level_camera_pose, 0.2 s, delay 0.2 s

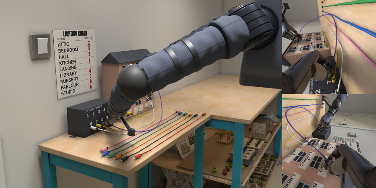R 3 211 1447, -68 58 45, -55 0 -84, 0, tips 16 36 124, 16 56 125, 7 45 63, -10 43 56, -22 42 51. L -147 381 1212, -66 57 49, -54 9 -83, 0, tips 16 -37 124, 16 -58 125, 7 -45 63, -10 -43 56, -22 -42 51. Base. Camera 1199, 0 21 98, 100 1 0
R501553612432558545445500416000t500500500i500500500m500500500r500500500l500500500 L463595553434557549446509417000t500500500i500500500m500500500r500500500l500500500 B500500500

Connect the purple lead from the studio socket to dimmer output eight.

R500553613432558545445500417000t502520492i504480491 L462595554434557549446509416000t501482493i503519492
